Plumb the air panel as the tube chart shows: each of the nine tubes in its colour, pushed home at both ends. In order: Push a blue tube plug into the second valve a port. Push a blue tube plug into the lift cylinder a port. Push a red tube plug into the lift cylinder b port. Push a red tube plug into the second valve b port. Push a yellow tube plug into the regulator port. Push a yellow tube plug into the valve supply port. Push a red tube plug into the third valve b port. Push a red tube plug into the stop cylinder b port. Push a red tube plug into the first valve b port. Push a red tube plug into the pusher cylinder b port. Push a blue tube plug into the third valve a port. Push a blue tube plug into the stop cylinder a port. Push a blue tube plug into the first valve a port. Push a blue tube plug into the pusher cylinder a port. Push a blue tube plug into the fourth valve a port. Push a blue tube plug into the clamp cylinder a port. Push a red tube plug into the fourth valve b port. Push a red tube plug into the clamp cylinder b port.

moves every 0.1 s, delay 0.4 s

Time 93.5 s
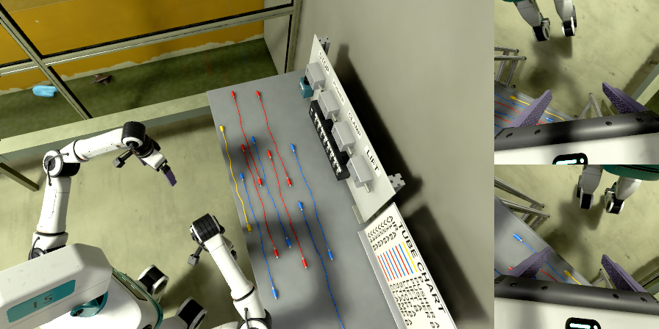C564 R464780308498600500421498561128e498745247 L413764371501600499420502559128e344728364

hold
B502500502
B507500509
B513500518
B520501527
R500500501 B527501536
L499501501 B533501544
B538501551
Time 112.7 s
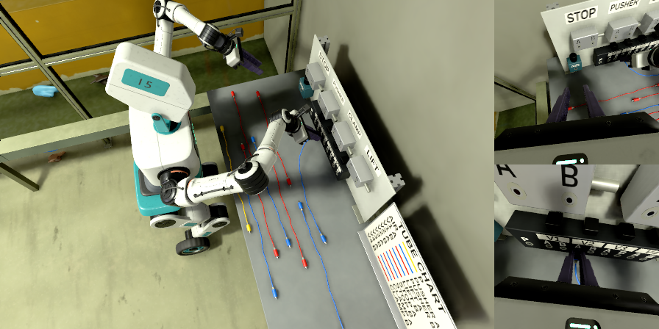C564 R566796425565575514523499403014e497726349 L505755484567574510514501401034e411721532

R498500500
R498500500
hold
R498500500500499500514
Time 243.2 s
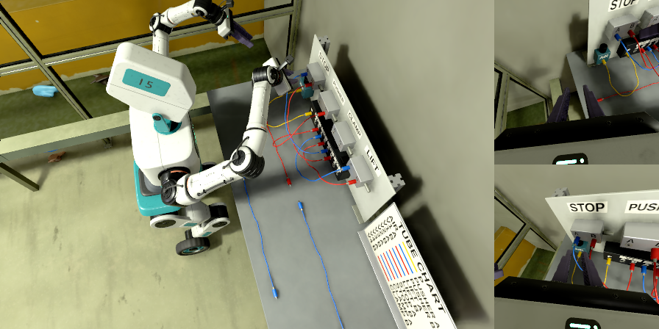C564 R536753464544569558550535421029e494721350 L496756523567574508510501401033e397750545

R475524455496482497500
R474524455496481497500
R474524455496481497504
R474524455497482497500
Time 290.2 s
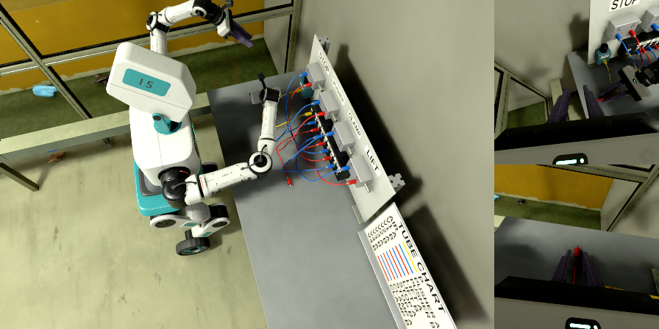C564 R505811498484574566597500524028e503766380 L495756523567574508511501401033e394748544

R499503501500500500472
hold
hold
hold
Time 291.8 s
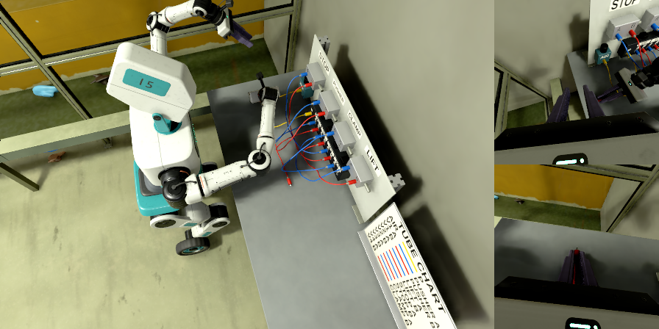C564 R503810499486574565598500522014e502764380 L495756524567574508511501401033e394748544

R475479467500514501500
R480483472499511501500
R489491484499506501500
hold
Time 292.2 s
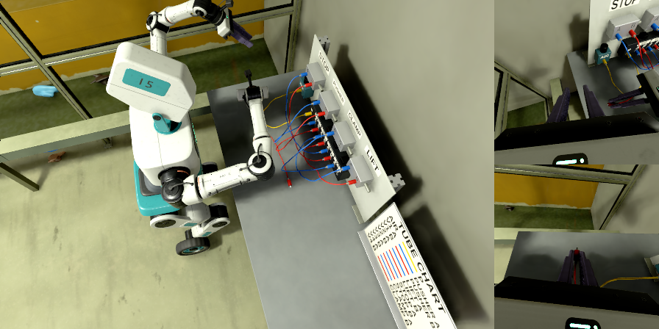C564 R493796486500573568600498502014e504746367 L495756523567574508511501401033e394748544

hold
hold
hold
hold
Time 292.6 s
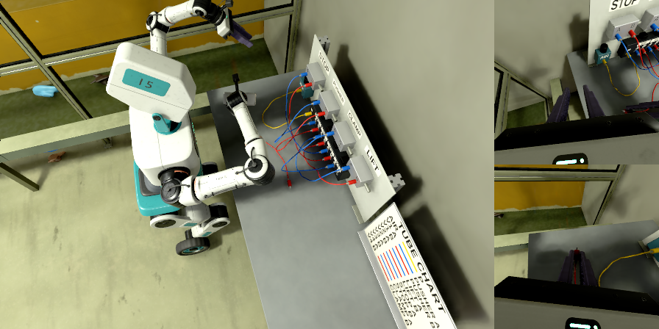C564 R488791478507574567600499491014e503739361 L495756523567574508511501401033e394748544

Re505515500
Re509531503
R500500500e508535506
Re506536507
Re504538509
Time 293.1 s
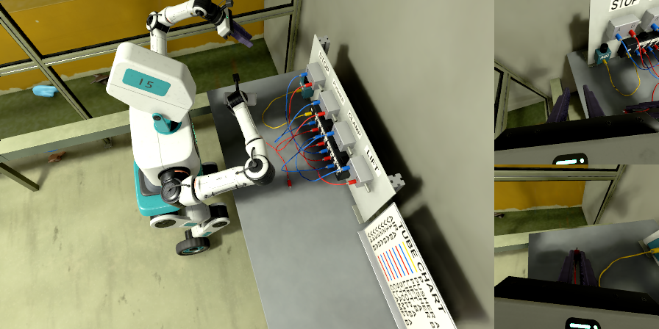C564 R488791478506574567600499491014e504742361 L495756523567574508511501401033e394748544

Re502538510
Re499536511 Le500500500
R500500500e497537512
R498497494500502499500e498519506
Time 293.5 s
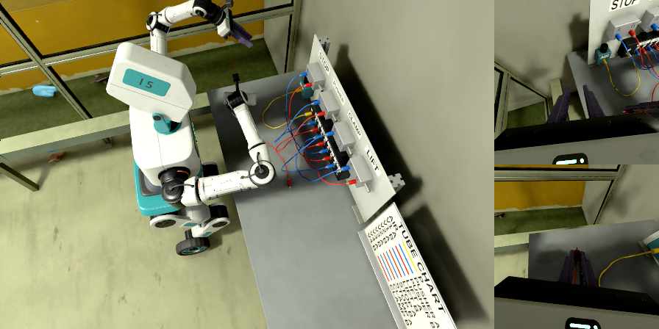C564 R488791478506574567600500491014e507758364 L495756523567574508511501401033e394748544

R493492484500505499500e501498494
R488486472500508500500
R486481460500509500500
R489481452499507500500
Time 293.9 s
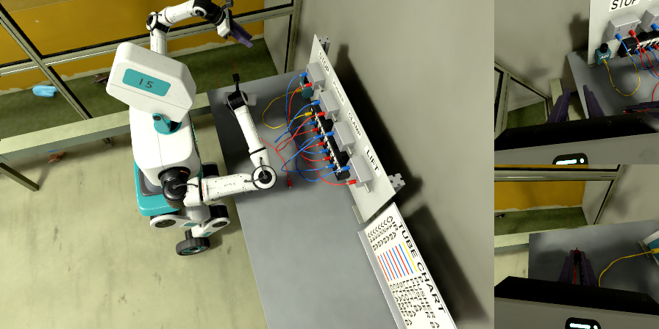C564 R488791478506574567600500491014e506771368 L495756523567574508511501401033e394748544

R495483449499505501500
R501485448
R505487447
R506488446499498500500
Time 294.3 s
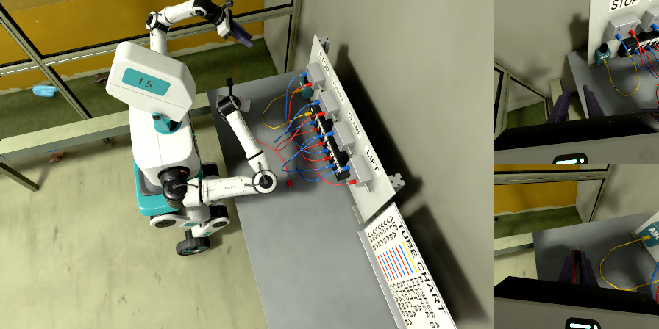C564 R484785466514573567598499481014e507768362 L495756523567574508511501401033e394747544

R507488447
R508488447499498501500
R508488447499498501500
R508488447499497500500
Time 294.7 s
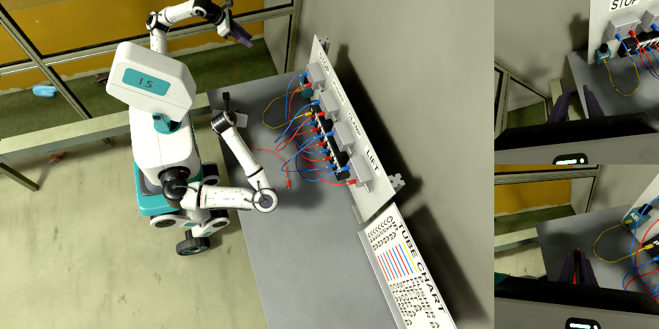C564 R485777440517573566597499477014e507766338 L495756523567574508511501401033e394748544

R507488447
R508488447499498501500
R508487447499498501500
R507486447499498501500
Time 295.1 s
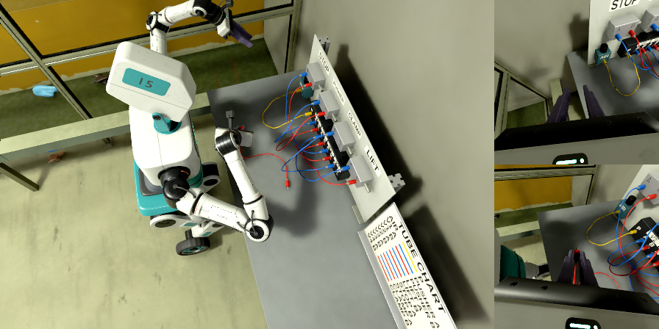C564 R489772417515573566598499479014e498769314 L495756523567574508511501401033e394748544

R507487447499498500500
R508487447500497500500
R509487446e462497476
R509487446499498501500
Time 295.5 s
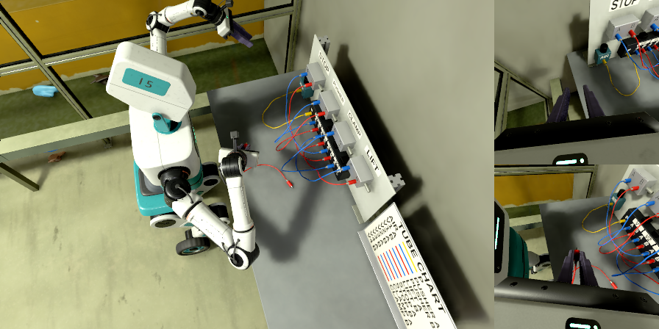C564 R493766393513574566598499482014e482771295 L495756523567574508511501401033e394748544

R509488446499498500500
R508488446500498500500
R507488446500498500500e480493493
R508488447499498500500e483487494
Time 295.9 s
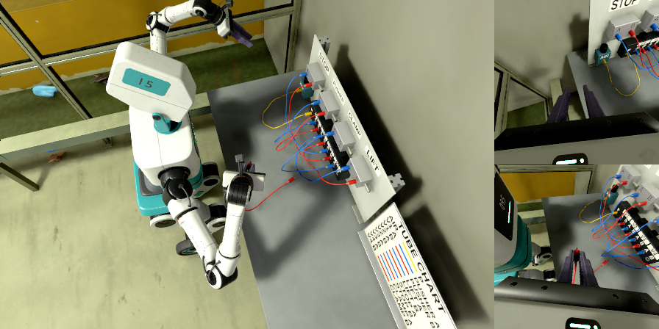C564 R497761370511574567599499485014e466770283 L495756523567574508511501401033e394748544

R508487447499498500500e482480494
R508487447499498500500e474468493
R509488447500498500500e466456495
R513487449500500499500
